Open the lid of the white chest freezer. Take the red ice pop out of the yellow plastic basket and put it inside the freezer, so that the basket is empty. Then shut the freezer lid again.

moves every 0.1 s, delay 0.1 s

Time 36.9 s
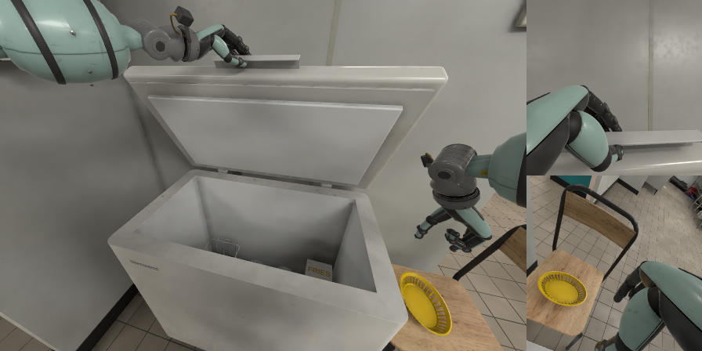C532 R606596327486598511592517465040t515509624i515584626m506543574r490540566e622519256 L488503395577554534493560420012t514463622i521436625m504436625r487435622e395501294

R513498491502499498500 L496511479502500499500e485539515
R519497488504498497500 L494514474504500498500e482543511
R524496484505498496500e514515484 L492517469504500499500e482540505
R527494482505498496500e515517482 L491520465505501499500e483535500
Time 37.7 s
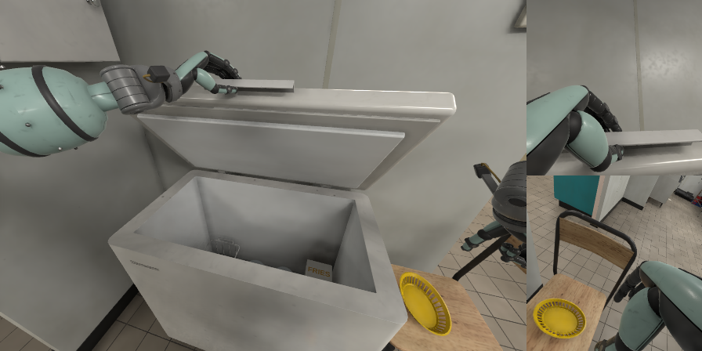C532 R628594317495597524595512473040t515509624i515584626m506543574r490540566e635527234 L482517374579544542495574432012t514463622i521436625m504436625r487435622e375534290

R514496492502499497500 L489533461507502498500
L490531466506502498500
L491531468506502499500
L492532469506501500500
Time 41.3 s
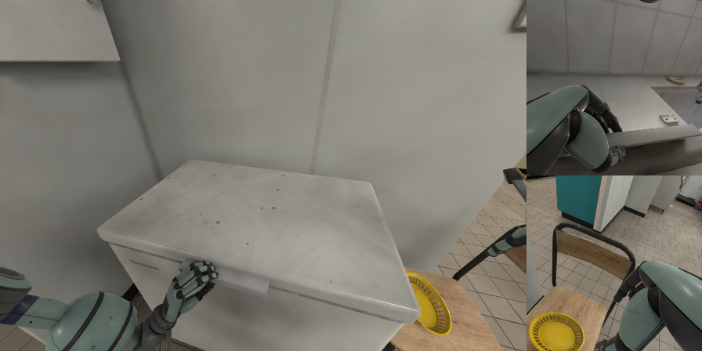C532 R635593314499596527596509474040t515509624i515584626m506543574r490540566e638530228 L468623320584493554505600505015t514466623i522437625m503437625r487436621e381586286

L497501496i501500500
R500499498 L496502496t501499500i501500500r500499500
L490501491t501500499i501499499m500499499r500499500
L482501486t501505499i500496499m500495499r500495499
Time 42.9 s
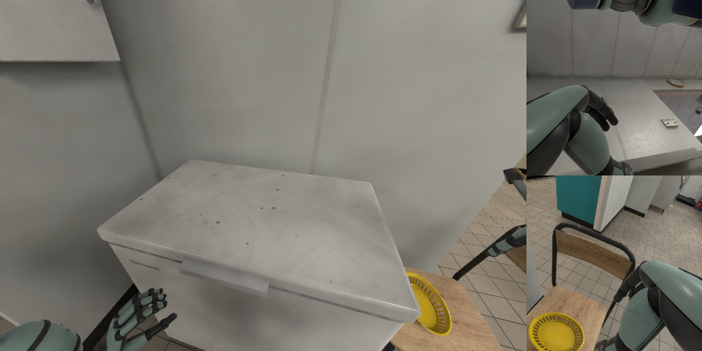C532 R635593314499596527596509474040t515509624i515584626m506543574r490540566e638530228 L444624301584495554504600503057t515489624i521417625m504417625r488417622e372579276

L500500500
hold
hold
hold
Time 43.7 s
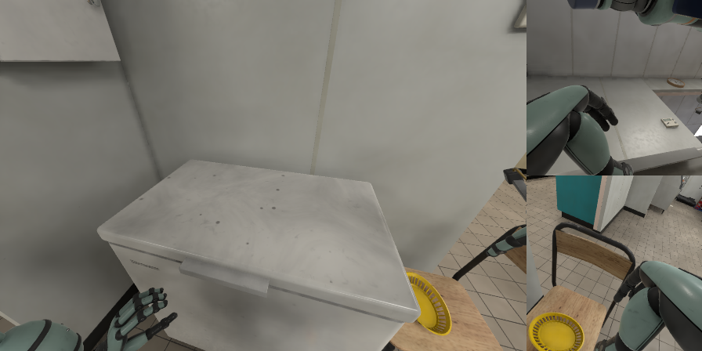C532 R635593314499596527596509474040t515509624i515584626m506543574r490540566e638530228 L444625302584495554504600503057t515489624i521417625m504417625r488417622e372579276

hold
hold
hold
hold
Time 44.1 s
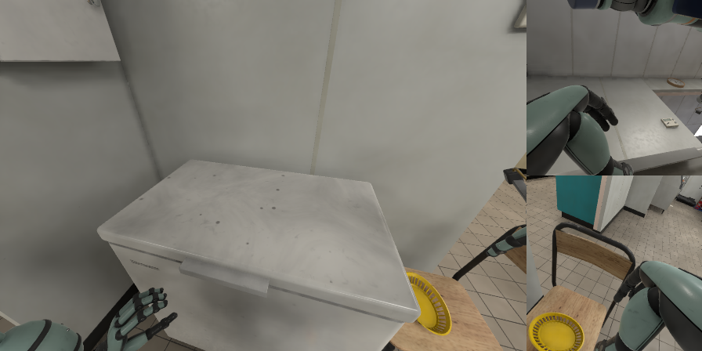C532 R635593314499596527596509474040t515509624i515584626m506543574r490540566e638530228 L444625302584495554504600503057t515489624i521417625m504417625r488417622e372579276

hold
hold
hold
hold
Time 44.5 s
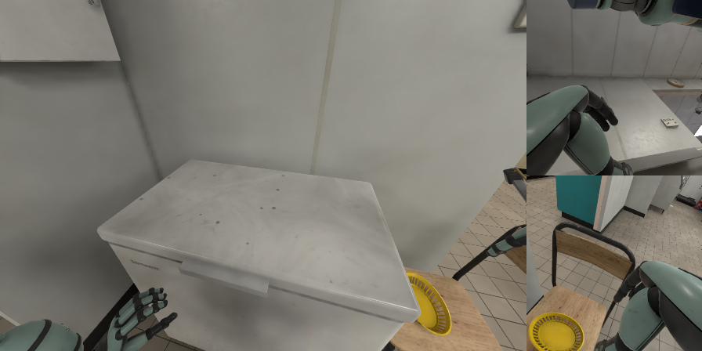C532 R635593314499596527596509474040t515509624i515584626m506543574r490540566e638530228 L444625302584495554504600503057t515489624i521417625m504417625r488417622e372579276

done
